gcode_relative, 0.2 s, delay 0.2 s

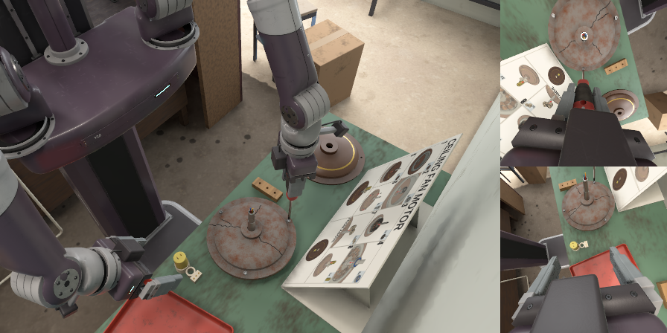R 369 -183 206, 4 58 -82, 100 -7 0, 94. L 462 117 207, 0 0 -100, -78 62 0, 33. Base. Camera 676 -288 865, -38 47 -80, 78 63 0

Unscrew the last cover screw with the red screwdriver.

T2 G91 G1 X0.2 Y0.3 Z-2.7 A0.0 B0.2 C-2.4 S23.4
